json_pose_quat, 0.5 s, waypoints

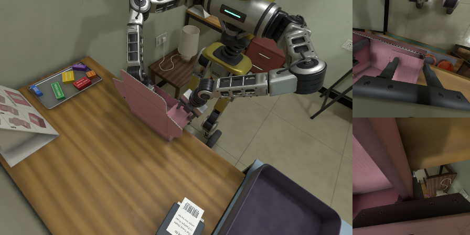R 439 -160 805, -38 0 -93, 1 -100 0, 9. L 432 60 861, 0 -30 -95, -2 95 -30, 65. Base. Camera 869 283 1500, -50 -30 -82, -64 76 11
{"right": {"position": [0.439, -0.160, 0.805], "rotation": [0.001, 0.982, 0.007, -0.191], "gripper": 0.009}, "left": {"position": [0.432, 0.060, 0.861], "rotation": [0.000, 0.008, -0.988, 0.153], "gripper": 0.065}, "base": [0.000, 0.000, 0.000]}

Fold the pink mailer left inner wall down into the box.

{"right": {"position": [0.435, -0.160, 0.798], "rotation": [0.001, 0.978, 0.009, -0.207], "gripper": 0.000}, "left": {"position": [0.436, 0.056, 0.840], "rotation": [0.049, 0.006, -0.999, 0.003]}}
